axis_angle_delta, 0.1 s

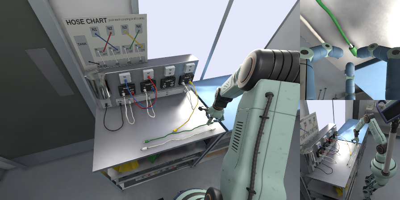R 377 -330 42, -1 -10 -100, 51 -85 8, 28, tips 0 -22 132, 19 11 132, -19 11 132. Base. Head -15 45. Camera 50 189 696, 68 -18 -71, -26 -97 0

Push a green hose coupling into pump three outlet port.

position: -0.3 0.7 -2.6; rotation: -0.09 -0.13 -0.99 0.5; gripper: 2.8; thumb: 0.0 0.0 0.0; index: 0.0 0.1 0.0; middle: 0.0 0.0 0.0
base: 0.0 0.0 0.0
head: -0.1 0.0
